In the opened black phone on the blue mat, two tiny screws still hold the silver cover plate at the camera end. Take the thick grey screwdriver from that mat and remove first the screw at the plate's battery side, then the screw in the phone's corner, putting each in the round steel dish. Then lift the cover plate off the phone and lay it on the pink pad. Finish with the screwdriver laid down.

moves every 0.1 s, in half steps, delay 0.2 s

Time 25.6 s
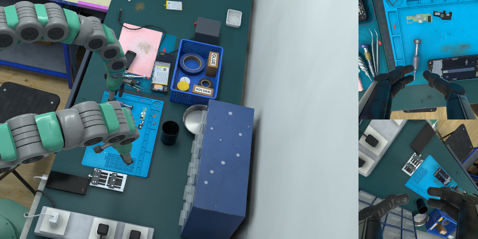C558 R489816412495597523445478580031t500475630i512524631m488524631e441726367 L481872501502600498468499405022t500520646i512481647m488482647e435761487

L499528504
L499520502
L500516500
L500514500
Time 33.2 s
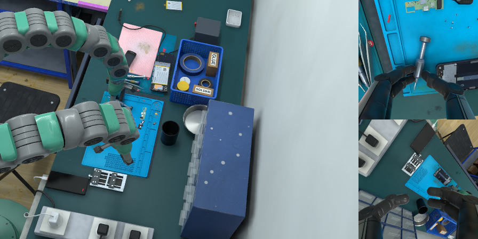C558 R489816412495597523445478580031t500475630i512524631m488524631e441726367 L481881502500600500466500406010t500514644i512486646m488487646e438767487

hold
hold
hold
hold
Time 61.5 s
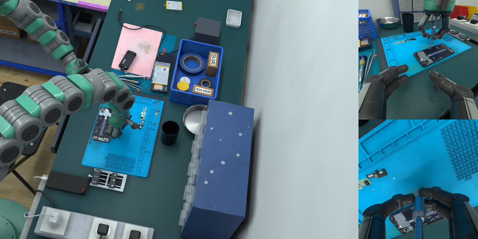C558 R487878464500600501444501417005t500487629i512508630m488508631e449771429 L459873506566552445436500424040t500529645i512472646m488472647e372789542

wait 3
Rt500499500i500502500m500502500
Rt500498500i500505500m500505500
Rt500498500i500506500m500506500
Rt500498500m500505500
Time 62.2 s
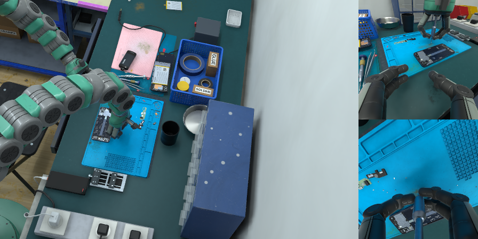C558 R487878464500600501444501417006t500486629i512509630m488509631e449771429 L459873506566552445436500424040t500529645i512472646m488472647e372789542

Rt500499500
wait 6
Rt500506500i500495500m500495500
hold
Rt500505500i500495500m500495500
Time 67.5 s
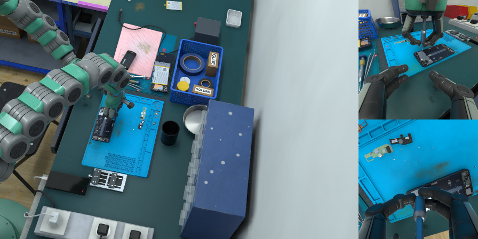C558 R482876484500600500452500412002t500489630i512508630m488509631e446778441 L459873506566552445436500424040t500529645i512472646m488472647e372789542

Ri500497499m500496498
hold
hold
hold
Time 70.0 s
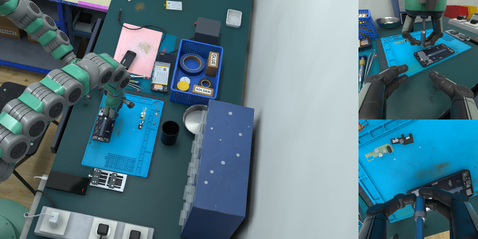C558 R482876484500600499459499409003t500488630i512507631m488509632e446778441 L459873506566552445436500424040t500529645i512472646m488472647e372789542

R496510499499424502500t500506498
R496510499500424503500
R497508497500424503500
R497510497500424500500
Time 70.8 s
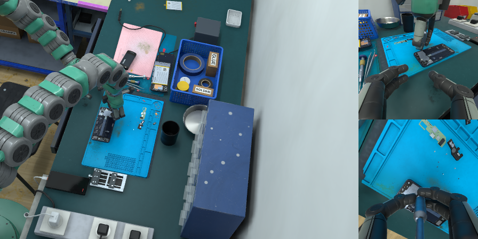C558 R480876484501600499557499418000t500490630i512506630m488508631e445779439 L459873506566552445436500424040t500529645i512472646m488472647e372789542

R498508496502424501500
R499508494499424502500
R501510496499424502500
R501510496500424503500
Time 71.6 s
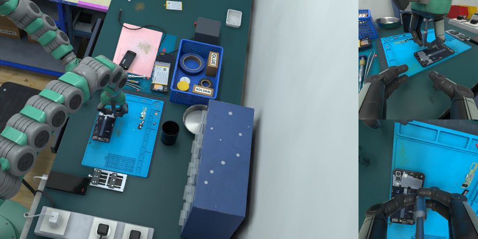C558 R480876483501600499599499515000t500490630i512506630m488508631e446783435 L459873506566551445436500424040t500529645i512472646m488472647e372789542

R501510496500424503500
R501510496502424501500
R503510497502426501500
R503508500499426502500
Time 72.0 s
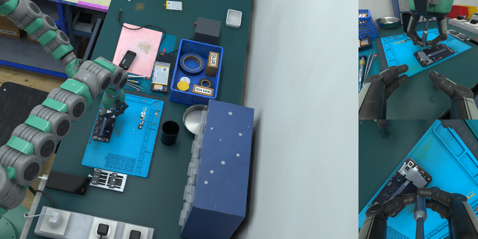C558 R480876482501600499576500565000t500490630i512506630m488508631e449787431 L459873506566552445436500424040t500529645i512472646m488472647e372789542

R504510498499424502500
R504508498500424503500
R503508500500424503500
R503510500499424502500
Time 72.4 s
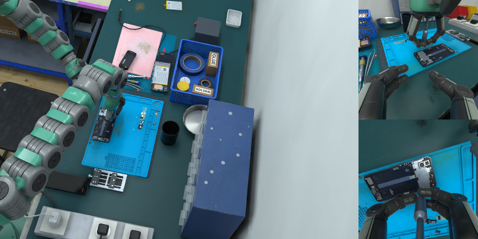C558 R481876481502600499524500597000t500490630i512506630m488508631e452796426 L459873506566552445436500424040t500529645i512472646m488472647e372789542

R502508501500424500500
R502508501500424500500
R502510501499424502500
R502508501499424502500
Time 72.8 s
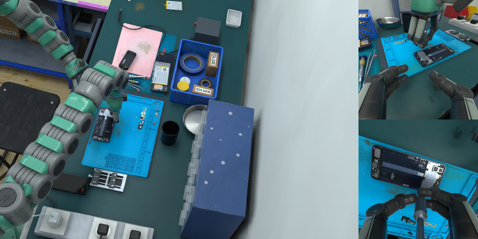C558 R481876481501600500476501597000t500490630i512506630m488508631e453799425 L459873506566552445436500424040t500529645i512472646m488472647e372789542

R500508503500424503500
R500508503499424502500
R500506503499424502500
R499506504499424502500
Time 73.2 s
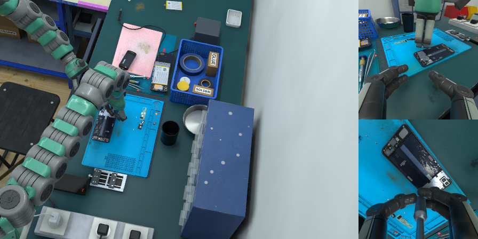C558 R482876482500600500424500565000t500490630i512506630m488508631e454802426 L459873506566552445436500424040t500529645i512472646m488472647e372789542

R499506504500424500500
R497506503500424500500
R497508503499424502500
R497508503499424502500
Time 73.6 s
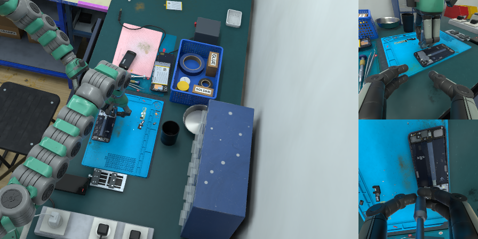C558 R483876482500600500402500522000t500490630i512506630m488508631e454803426 L459873506566552445436500424040t500529645i512472646m488472647e372789542

R497506503500424500500
R497506503500424500500
R496508502499424502500
R496506502499424502500
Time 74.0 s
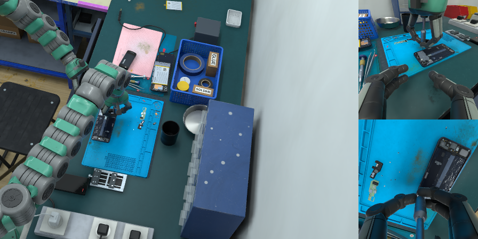C558 R482876483501600500408500461000t500490630i512506630m488508631e454803427 L459873506566552445436500424040t500529645i512472646m488472647e372789542

R496506502499438502500
R497506500500466500500
hold
hold
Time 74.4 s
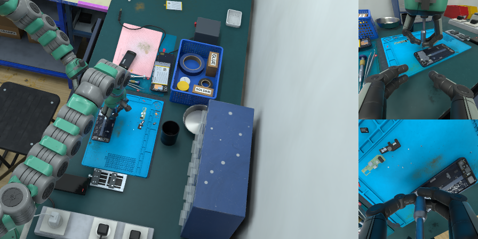C558 R482876484500600499434500425000t500490630i512506630m488508631e454803428 L459873506566552445436500424040t500529645i512472646m488472647e372789542

hold
hold
Rt500503498
Rt500500499i500503500m500501499
Rt500496499i500507500m500505499
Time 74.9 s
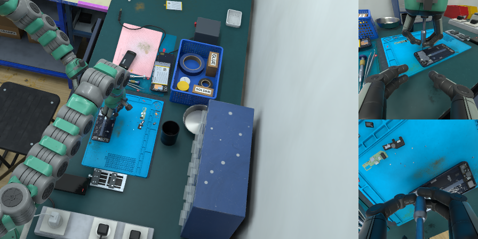C558 R482876484501600500438500422000t500490630i512506630m488508631e454803428 L459873506566551445436500424040t500529645i512472646m488472647e372789542

R500504500t500495499i500508500m500506499
Ri500507500m500506499
Rm500504500
Ri500501500
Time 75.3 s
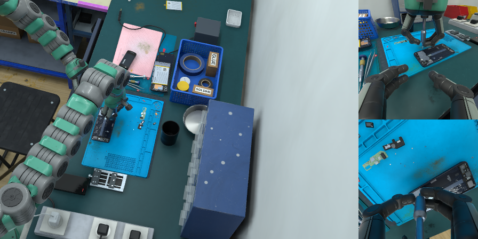C558 R482876484500600499438500422011t500485629i512514630m488514630e454803428 L459873506566552445436500424040t500529645i512472646m488472647e372789542

R498506499m500500501
Rm500499500
R500506500
hold
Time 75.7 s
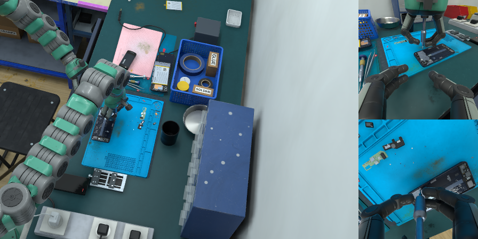C558 R482876484500600499438500422014t500484629i512515630m488515631e454803428 L459873506566552445436500424040t500529645i512472646m488472647e372789542

hold
R500506500500504503500
R501504498502528501500
R501504498500556500500
R503506497500572500500
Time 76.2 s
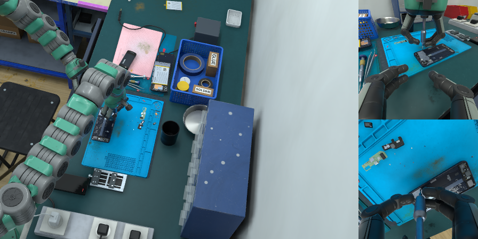C558 R482876484500600500432500427013t500484629i512515630m488515631e454803427 L459873506566552445436500424040t500529645i512472646m488472647e372789542

R500504497500576500500
R501504496500576500500
R500506497500576500500
R500504497500576500500
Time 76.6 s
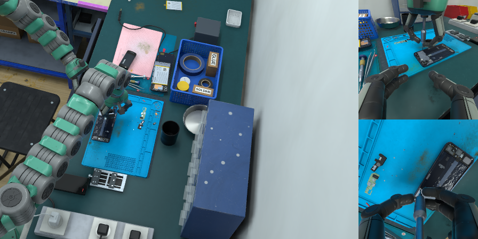C558 R482876483500600500404500472013t500484629i512515630m488515631e454802427 L459873506566551445436500424040t500529645i512472646m488472647e372789542

R500504497500576500500
R500504497500576500500
R498504496500576500500
R498504496501576498500
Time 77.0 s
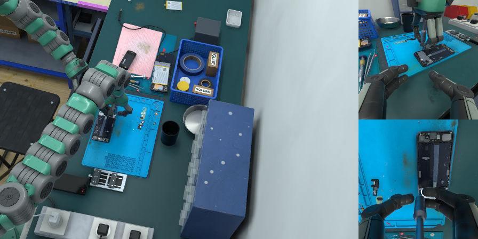C558 R482876482500600500402500520013t500484629i512515630m488515631e454801427 L459873506566551445436500424040t500529645i512472646m488472647e372789542

R497504497501576498500
R497504497500576500500
R496502499500574500500
R496504499500574500500
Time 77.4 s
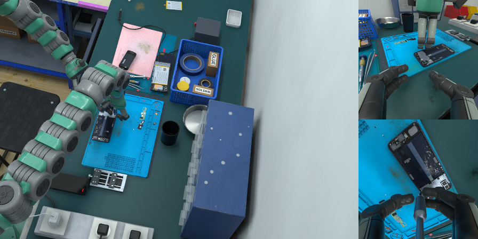C558 R482876482501600500427500569013t500484629i512515630m488515631e453796426 L459873506566551445436500424040t500529645i512472646m488472647e372789543

R497504497500576500500
R497504500500576500500
R496504499500576500500
R496504502500574497500
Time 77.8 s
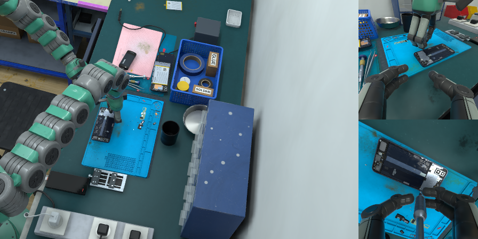C558 R481876481501600500481500598013t500484629i512515630m488515631e450788429 L459873506566551445436500424040t500529645i512472646m488472647e372789543

R496504499498574499500
R496506502500574500500
R497504500500576500500
R496504502498576499500
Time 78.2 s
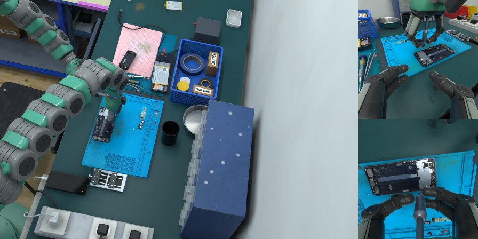C558 R481876481501600500529500596013t500484629i512515630m488515631e447783432 L459873506566551445436500424040t500529645i512472646m488472647e372789542

R496506502498574499500
R499506504498574499500
R498506506498574499500
R497506503498574499500
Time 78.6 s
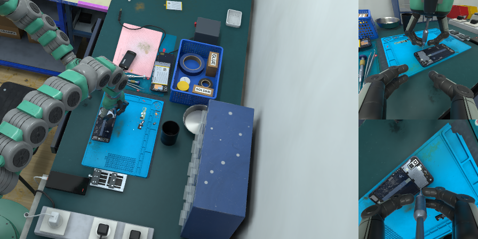C558 R480876482501600500580500561013t500484629i512515630m488515631e445779437 L459873506566552445436500424040t500529645i512472646m488472647e372789542

R499506502500576500500
R497508503500576500500
R500508503498574499500
R500508503498574499500
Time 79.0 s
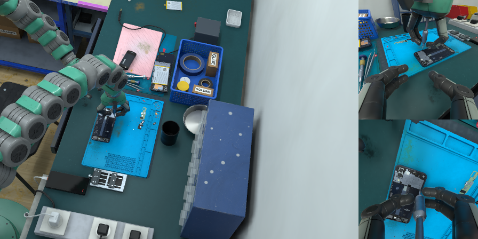C558 R480876482501600500599500516013t500484629i512515630m488515631e444778438 L459873506566552445436500424040t500529645i512472646m488472647e372789542

R500508503500574500500
R500508503500574500500
R500508503498576499500
R502508501498576499500
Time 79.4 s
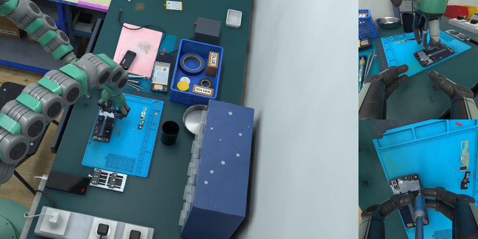C558 R480876483500600499590499456013t500484629i512515630m488515631e444777440 L459873506566552445436500424040t500529645i512472646m488472647e372789542

R502506501500574500500
R503506503501574498500
R504508501501574498500
R502506501500574500500
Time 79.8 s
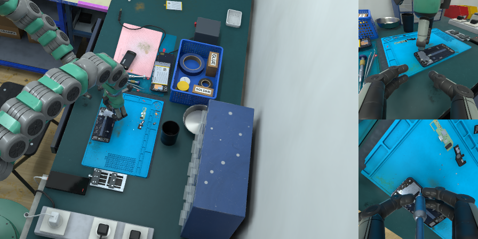C558 R480876484500600499559499419013t500484629i512515630m488515631e444777441 L459873506566552445436500424040t500529645i512472646m488472647e372789542

R503506500500576500500
R503508500500576500500
R503508500500574500500
R504508498500574500500
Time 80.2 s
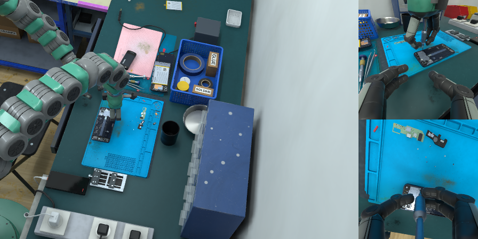C558 R481876484500600499500499400013t500484629i512515630m488515631e445777442 L459873506566552445436500424040t500529645i512472646m488472647e372789542

R503508500500572500500
R503508500500548500500
R501508498
hold
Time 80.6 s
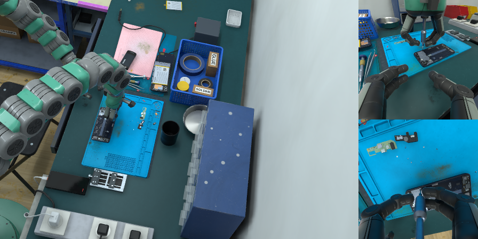C558 R481876484499600500457499410013t500484629i512515630m488515631e445777442 L459873506566551445436500424040t500529645i512472646m488472647e372789542

hold
hold
hold
R501508498
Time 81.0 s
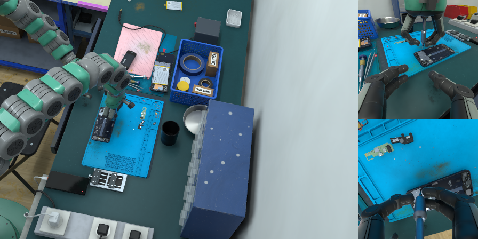C558 R481876484500600500453499411013t500484629i512515630m488515631e445777442 L459873506566551445436500424040t500529645i512472646m488472647e372789542

hold
hold
hold
hold
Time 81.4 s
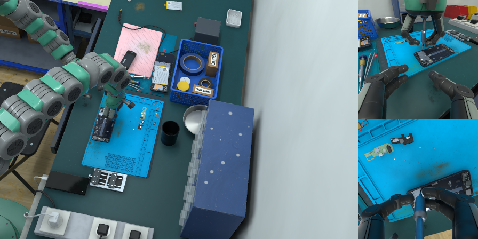C558 R482876484500600500453499411013t500484629i512515630m488515631e445777441 L459873506566552445436500424040t500529645i512472646m488472647e372789542

Rt500505500i500495500m500495500
R501506498
Ri500495500m500495500
Rt500499500i500495500m500500499
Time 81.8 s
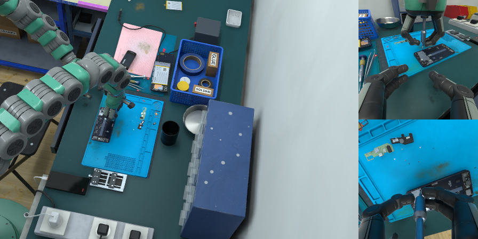C558 R482876484499600500454499411007t500488629i512512630m488512631e445777441 L459873506566551445436500424040t500529645i512472646m488472647e372789542

R500506500500486500500t500498500i500495500m500501499
R497506500500458500500i500495500m500501500
R497506500500434500500t500501499i500500499m500498499
R497506500500426500500t500504498i500499498m500496498
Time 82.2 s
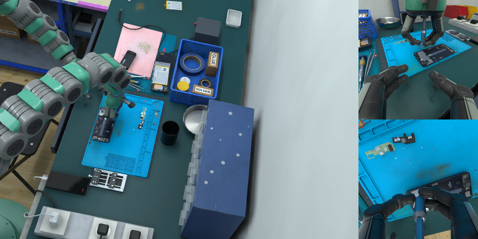C558 R482876484499600500460499408006t500487629i512507631m488512631e445777441 L459873506566552445436500424040t500529645i512472646m488472647e372789542

R497508500500424500500m500496499
R497508500500424500500t500503499
R497506497502424501500
R497506497502424501500i500498499m500497499
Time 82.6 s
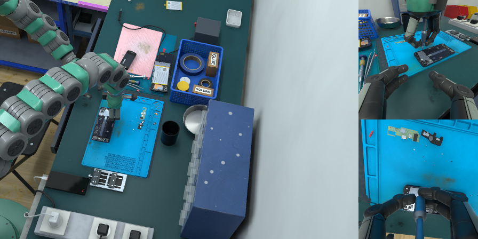C558 R481876484500600499512499401003t500488628i512507630m488510630e445777441 L459873506566552445436500424040t500529645i512472646m488472647e372789542

R497508497500424500500t500503499
R497508497500424500500
R498508496502424501500
R498508496500424503500
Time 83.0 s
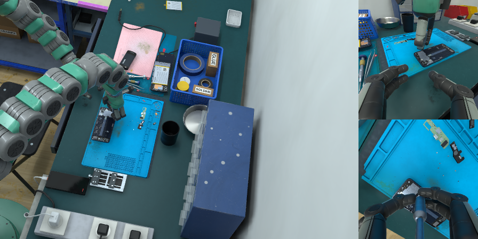C558 R480876484500600500568500426002t500489629i512507630m488509631e444776441 L459873506566551445436500424040t500529645i512472646m488472647e372789542

R498510496499424502500
R498510496500424500500
R501508496500424500500
R501508496499424502500
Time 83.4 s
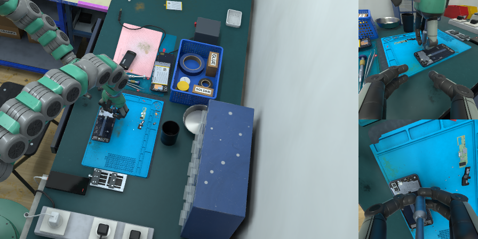C558 R480876483500600500594500466002t500489629i512507630m488509631e444777440 L459873506566552445436500424040t500529645i512472646m488472647e372789542

R501510496500422503500
R501510496502424501500
R501510496500424500500
R501508496500424500500
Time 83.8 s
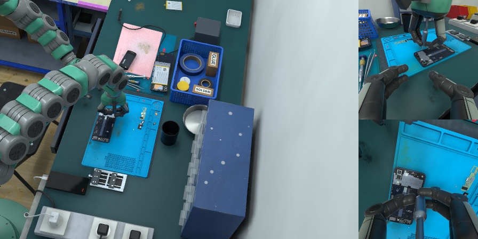C558 R480876482500600501596500527002t500489629i512507630m488509631e445777439 L459873506566552445436500424040t500529645i512472646m488472647e372789542

R503508497500424503500
R503508497499424502500
R503508497500424500500
R503508497500424500500
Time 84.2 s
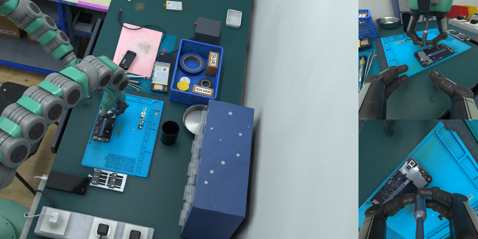C558 R480876482499600500573500569002t500489629i512507631m488509631e445778438 L459873506566552445436500424040t500529645i512472646m488472647e372789542

R503508497499424502500
R503508497499424502500
R504508498502424501500t500503499i500497499m500497499
R504506501502424501500
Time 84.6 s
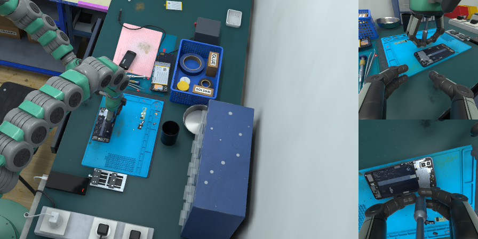C558 R481876481499600500519501598002t500489629i512507631m488509631e447780436 L459873506566552445436500424040t500529645i512472646m488472647e372789542

R504506501500424500500
R503508500499424502500
R502508501500422503500i500497498m500496498
R502506501502424501500
